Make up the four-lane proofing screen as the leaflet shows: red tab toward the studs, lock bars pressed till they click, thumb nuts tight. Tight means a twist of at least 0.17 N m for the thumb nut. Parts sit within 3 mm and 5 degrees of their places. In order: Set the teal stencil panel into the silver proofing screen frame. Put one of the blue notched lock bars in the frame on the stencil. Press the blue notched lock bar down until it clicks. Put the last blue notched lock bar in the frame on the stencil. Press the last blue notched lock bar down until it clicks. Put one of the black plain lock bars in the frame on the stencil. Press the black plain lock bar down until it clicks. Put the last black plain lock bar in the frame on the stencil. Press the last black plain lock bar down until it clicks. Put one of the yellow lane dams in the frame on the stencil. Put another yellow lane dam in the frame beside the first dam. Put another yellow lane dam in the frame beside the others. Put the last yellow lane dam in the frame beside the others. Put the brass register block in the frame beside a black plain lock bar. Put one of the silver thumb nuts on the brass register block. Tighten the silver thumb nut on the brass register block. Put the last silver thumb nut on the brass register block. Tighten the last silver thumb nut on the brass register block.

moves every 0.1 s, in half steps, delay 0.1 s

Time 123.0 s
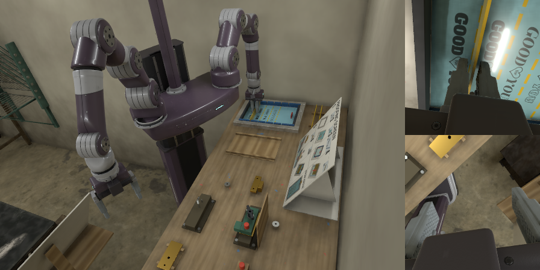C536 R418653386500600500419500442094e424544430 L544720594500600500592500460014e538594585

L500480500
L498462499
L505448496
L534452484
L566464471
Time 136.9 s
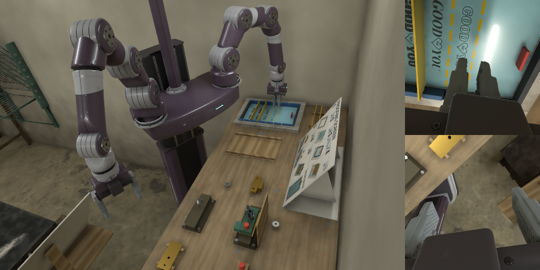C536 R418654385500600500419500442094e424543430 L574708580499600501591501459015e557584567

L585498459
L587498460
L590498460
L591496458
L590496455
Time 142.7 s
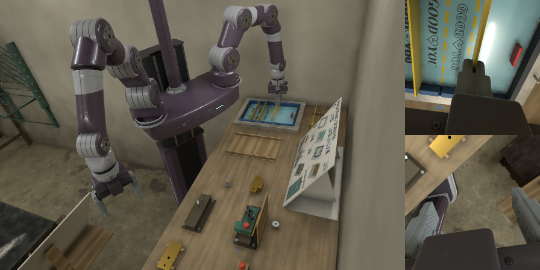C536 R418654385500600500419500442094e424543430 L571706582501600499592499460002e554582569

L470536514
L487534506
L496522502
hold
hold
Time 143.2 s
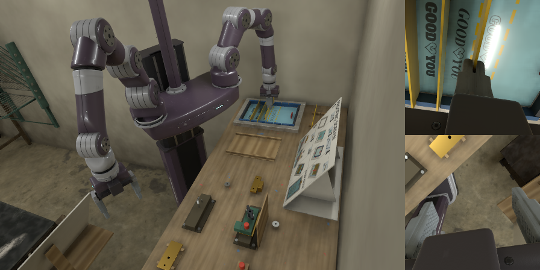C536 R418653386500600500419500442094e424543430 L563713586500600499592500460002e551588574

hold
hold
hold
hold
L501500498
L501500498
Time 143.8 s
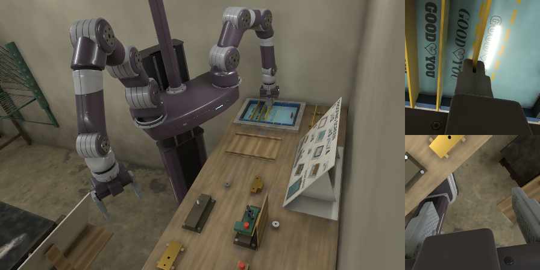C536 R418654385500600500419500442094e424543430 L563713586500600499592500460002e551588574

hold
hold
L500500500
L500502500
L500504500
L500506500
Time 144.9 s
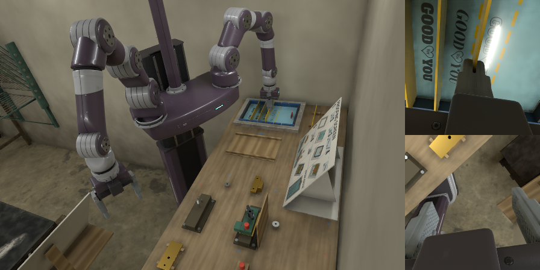C536 R418654385500600500419500442094e424543430 L563716586500600499592500460002e551590575

L498506499
L498506499
L500506500
L500506500
L500506500
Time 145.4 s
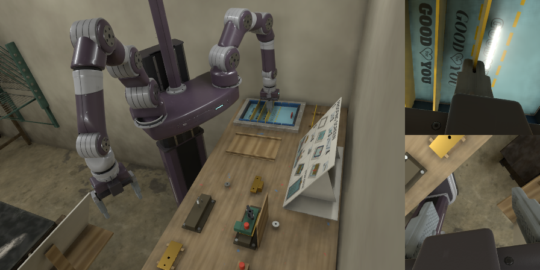C536 R418654385500600500419500442094e424543430 L563718586500600499592500460002e552592575

L500506500
L500506500
L500504500
L501504498
L499506497
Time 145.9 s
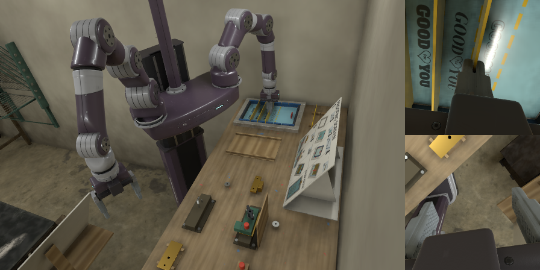C536 R418653386500600500419500442094e424543430 L563719586500600499592500460002e552594575

L500498500
hold
L500498500
hold
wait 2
L500498500500500500514
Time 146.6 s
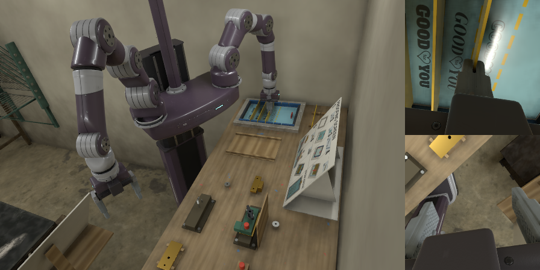C536 R418653386500600500419500442094e424543430 L563720586500600499592500460002e552594575

L500500500500500500513
hold
hold
L498498499
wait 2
L500498500
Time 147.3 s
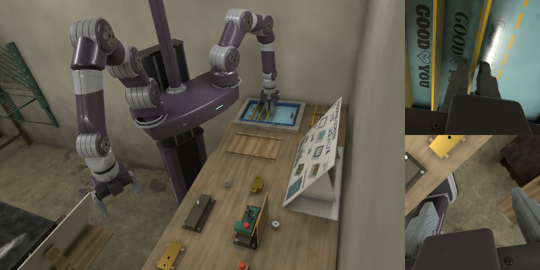C536 R418654385500600500419500442094e424543430 L563720586500600499592500460015e552594575

L501492498
L501482498
L498466499
L501452498
L522450488
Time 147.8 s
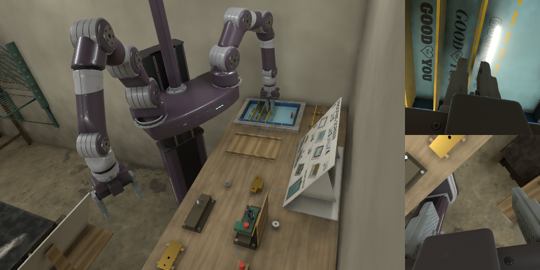C536 R418653386500600500419500442094e424543430 L563714586500600500592500460015e552590575

L547460475502502501500
L566478466
L577494461
L578500462
L580500463498500499500
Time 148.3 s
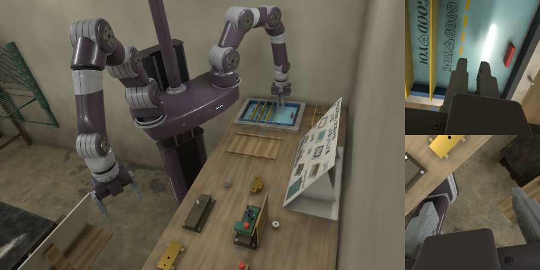C536 R418654385500600500419500442094e424543430 L578707578499600501591501459015e558584566

L578500462
L580500460
L580498460
L580496463
L580498463
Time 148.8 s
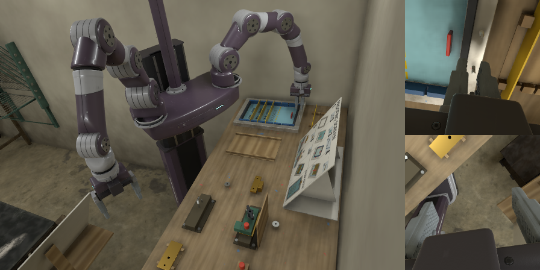C536 R418654385500600500419500442094e424543430 L600707568499600501591501459015e569588556

L575502464
L558512473
L537524483
L517524492
L504518498
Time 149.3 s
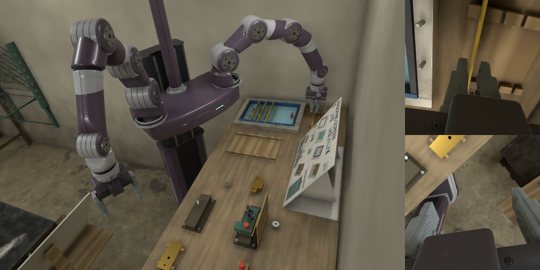C536 R418654385500600500419500442094e424543430 L616711561499600500591501459015e576597549

L498508499
hold
hold
hold
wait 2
L496498502
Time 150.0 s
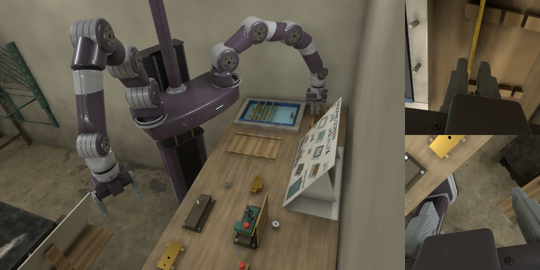C536 R418654385500600500419500442094e424543430 L616713560500600500591500459015e576599549

hold
hold
hold
L498506499
L498514499
L498520499
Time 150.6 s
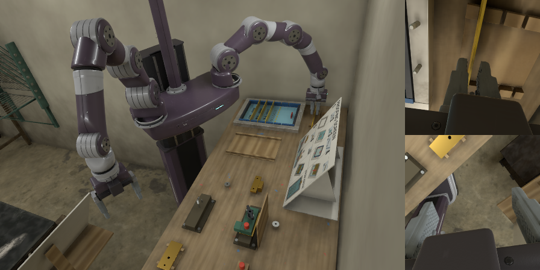C536 R418654385500600500419500442094e424543430 L616713561500600500591500459015e576600549

L497522501
L496524500
L498522499
L498514499
hold
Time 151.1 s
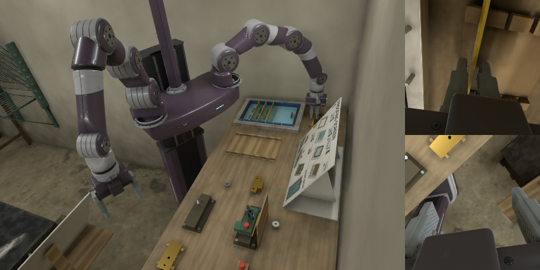C536 R418654385500600500419500442094e424543430 L616720560500600500591500459015e577606549

hold
hold
L497498501500500500485
hold
hold
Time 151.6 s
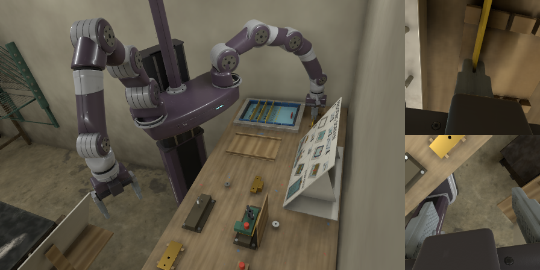C536 R418654385500600500419500442094e424543430 L616721560500600500591500459002e577606549

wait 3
L497490501
L497480501
L499464502
L496448502
L482438510
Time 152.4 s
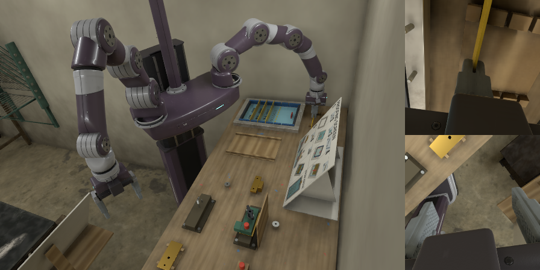C536 R418654385500600500419500442094e424543430 L616717560500600500591500459002e577602549

L462438519498498499500
L437462529
L419488539
L414500543
L414500543
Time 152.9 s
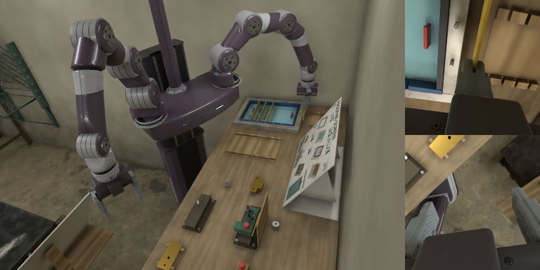C536 R418654385500600500419500442094e424543430 L603705566501600499592499460002e570588554

L412500541
L412500541
L412502541
L418508540
L440524531
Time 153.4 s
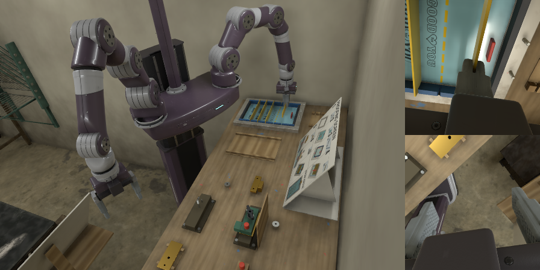C536 R418654385500600500419500442094e424543430 L580706577501600499592499460002e559583564

L468538517
L489536507
L499524502
L500510500
hold
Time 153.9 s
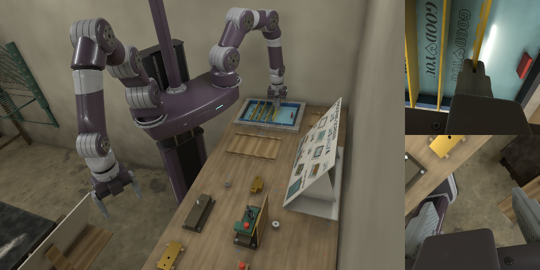C536 R418653386500600500419500442094e424543430 L572713582500600499592499460002e557589570

hold
hold
hold
L500500500
L501504498
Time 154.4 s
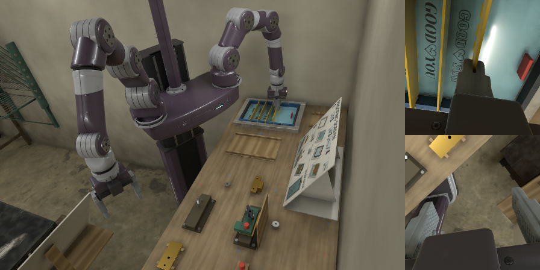C536 R418654385500600500419500442094e424543430 L572714582501600500592499460002e557589570

L501504498
L500504500
L500504500
L500504500
L500504500
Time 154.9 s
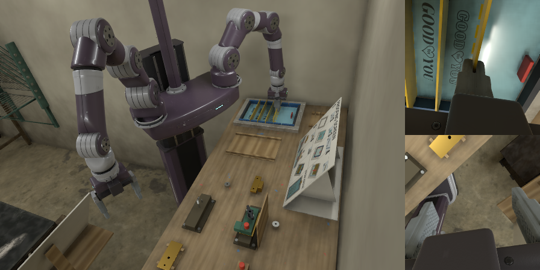C536 R418654385500600500419500442094e424543430 L572715582501600500592499460002e557591570

L500506500
L498506499
L498504499
L499504502
L499504502
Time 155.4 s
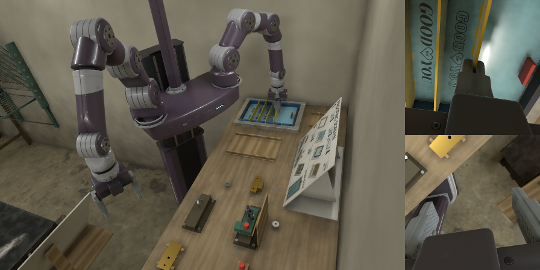C536 R418653385500600500419500442094e424543430 L572717582500600499592499460002e558592570

L500506500
L500506500
L500506500
L500506500
L500506500
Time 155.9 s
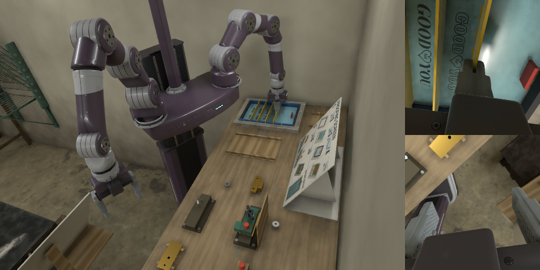C536 R418654385500600500419500442094e424543430 L572719582500600499592499460002e558594571

L500504500
L500504500
L500506500
L500498500
hold
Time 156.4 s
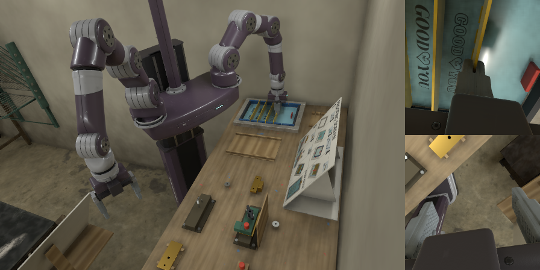C536 R418654385500600500419500442094e424543430 L572720582501600500592499460002e558595571

hold
hold
hold
hold
L500498500500500500514
L500498500500500500513
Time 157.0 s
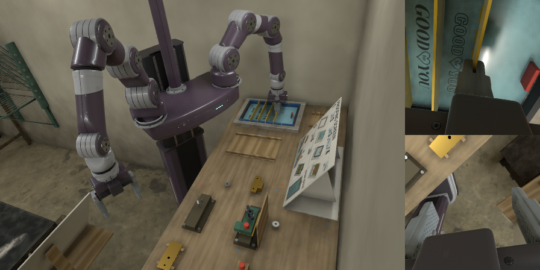C536 R418654385500600500419500442094e424543430 L572720582501600500592499460002e558595571

hold
hold
hold
hold
L497490501
L497480501
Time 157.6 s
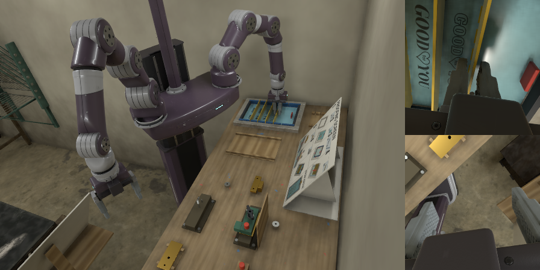C536 R418654385500600500419500442094e424543430 L572720582500600500592499460015e558595571

L498462499
L500448493502502501505
L497444467501512503500
L493452436499524502509
L491470414499530502500
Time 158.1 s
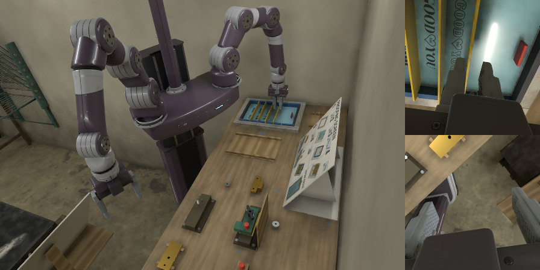C536 R418653386500600500419500442094e424543430 L572708577500600500589500454025e557585567

L489486405500532500506
Re498500499 L487496402500534500500e503492431
Re500498500 L486500403497536501506e492498424
Re500498500 L484498402497534501500e484500421
Re500498500 L482496401499534502505e478498420
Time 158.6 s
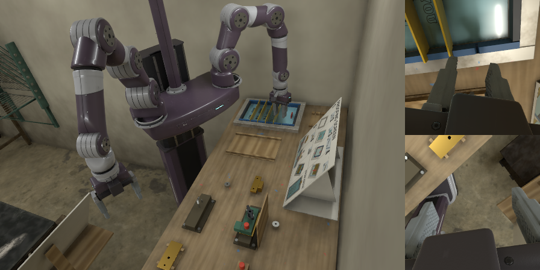C536 R418654385500600500419500442094e424543430 L569705552500600500571500429037e558579549

L484496402499536502500e474498417
Re501502503 L484496402498534499506e475498423
L484498402498534499500e486498425
L486498403499534502506e490498425
L484498405499534502500e488500426
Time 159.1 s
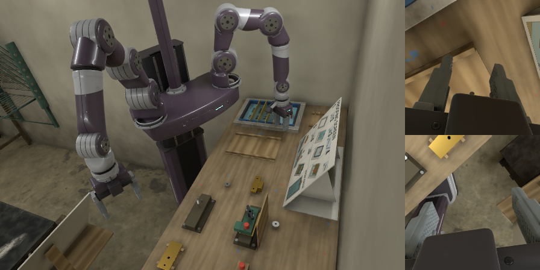C536 R418654385500600500419500442094e424543430 L565704525500600501545501411054e553579528

L484498402497536501500e485500427
L475498401497534501500e481502426
L464500404499532502500e468504428
L456502408498532499500e457506433
L448502410498530499500e455506436
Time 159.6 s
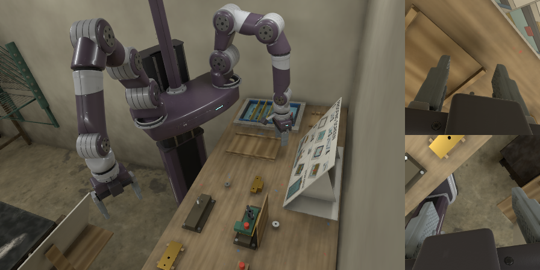C536 R418654385500600500419500442094e424543430 L559705499500600501515501401054e549578507

L447500412497530501500e453504440
Re500500500 L449502413499530502500e450506445
L449502413499530502500
L447502412497530501500
L446502414497530501500
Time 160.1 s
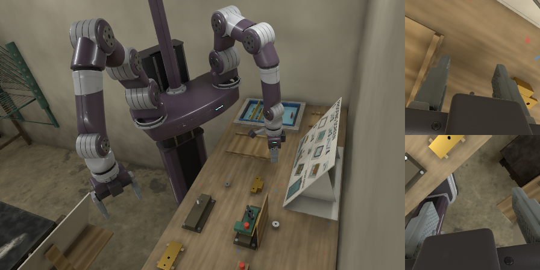C536 R418654385500600500419500442094e424543430 L545705475500600501487501401054e536580490

L449500413499530502500
L448504415498528503500
L449514420496528502500
L464530444497520501500
L480542471499510502500
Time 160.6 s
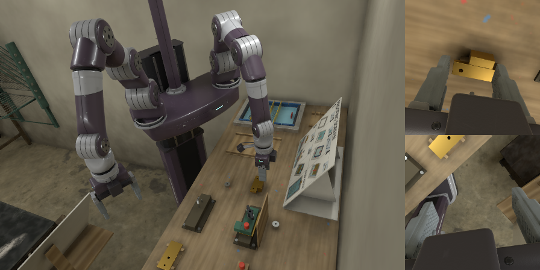C536 R418654385500600500419500442094e424543430 L532708453501600500462501408054e525584477

L492536490
L496524500
hold
hold
hold
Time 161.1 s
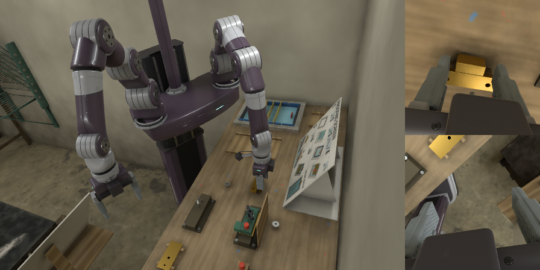C536 R418654385500600500419500442094e424543430 L530715450500600501460500408054e523592473

hold
L502500501
hold
L501500503
L501500503
L501504503
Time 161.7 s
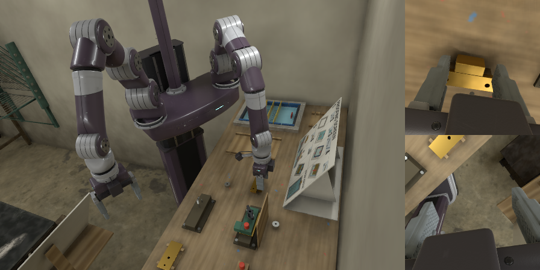C536 R418654385500600500419500442094e424543430 L530715450500600500460500408054e523592473

L503508502
L503510502
L502510504
L501508503
L501508503
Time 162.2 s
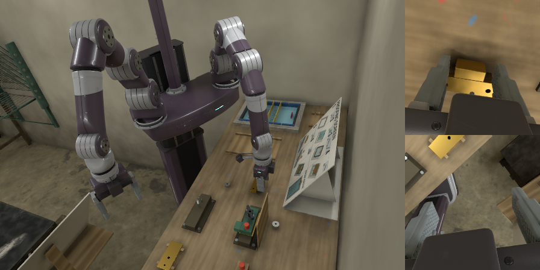C536 R418654385500600500419500442094e424543430 L530718450500600500460500408054e524594473

L501510503498502499500
L501510503498502499497
L501510503
L501510503
L501508503
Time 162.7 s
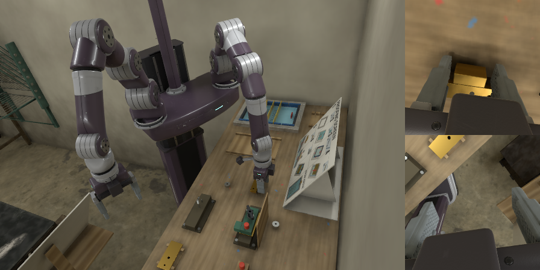C536 R418654385500600500419500442094e424543430 L530721450500600500459500409051e524597472

L501506503
hold
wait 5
L502500504
hold
L501498503
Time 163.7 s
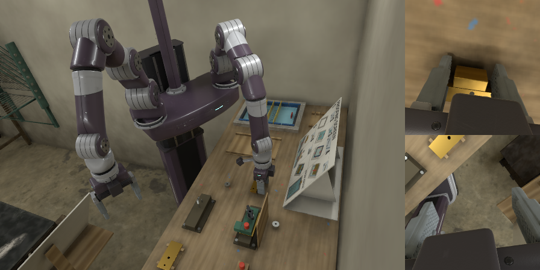C536 R418654385500600500419500442094e424543430 L531722451500600500459500409051e524599472

hold
L501498503500500500460
L501500503500500500460
L501500503500500500460
L501500503499500502490
L501498503499500502490
